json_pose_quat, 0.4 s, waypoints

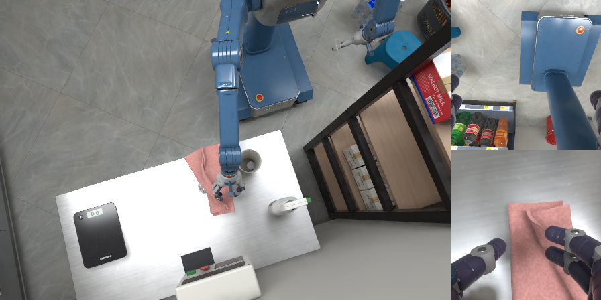R 767 -462 75, 46 -16 -87, -16 -98 10, 39, tips 0 -28 145, 12 27 147, -12 27 147. L 307 225 33, -25 0 -97, 0 -100 0, 126, tips 0 75 145, 12 -74 147, -12 -74 147. Camera 832 -490 1396, -17 5 -98, 29 96 0
{"right": {"position": [0.767, -0.462, 0.075], "rotation": [0.067, 0.965, -0.067, 0.246], "gripper": 0.039, "thumb": [0.000, -0.028, 0.145], "index": [0.012, 0.027, 0.147], "middle": [-0.012, 0.027, 0.147]}, "left": {"position": [0.307, 0.225, 0.033], "rotation": [0.001, 0.992, 0.000, -0.124], "gripper": 0.126, "thumb": [0.000, 0.075, 0.145], "index": [0.012, -0.074, 0.147], "middle": [-0.012, -0.074, 0.147]}}

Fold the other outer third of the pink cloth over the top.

{"right": {"position": [0.638, -0.534, 0.069], "rotation": [0.000, 0.998, 0.036, 0.058], "gripper": 0.040, "thumb": [0.000, -0.029, 0.145], "index": [0.012, 0.028, 0.147], "middle": [-0.012, 0.028, 0.146]}, "left": {"position": [0.307, 0.224, 0.034]}}
